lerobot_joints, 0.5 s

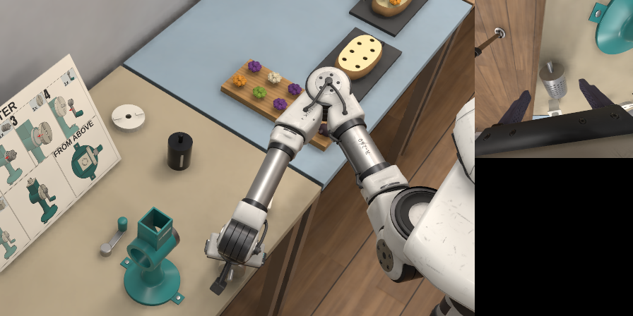R joints 39 100 -104 139 -100 98 -14, 556 64 90, 17 -39 -91, 92 40 0, 95. Torso joints 664. Base. Camera 182 907 1532, 28 -57 -77, -83 -55 11
{"j1.pos": 38.6, "j2.pos": 99.9, "j3.pos": -103.9, "j4.pos": 138.6, "j5.pos": -99.9, "j6.pos": 97.7, "j7.pos": -13.6, "grip.pos": 86, "t1.pos": 663.6, "forward.pos": 0.0, "left.pos": 0.0, "turn_left.pos": 0.0}

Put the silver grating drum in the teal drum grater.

{"j1.pos": 38.9, "j2.pos": 99.1, "j3.pos": -106.2, "j4.pos": 138.2, "j5.pos": -102.0, "j6.pos": 96.8, "j7.pos": -13.8, "grip.pos": 81, "t1.pos": 663.6, "forward.pos": 0.0, "left.pos": 0.0, "turn_left.pos": 0.0}
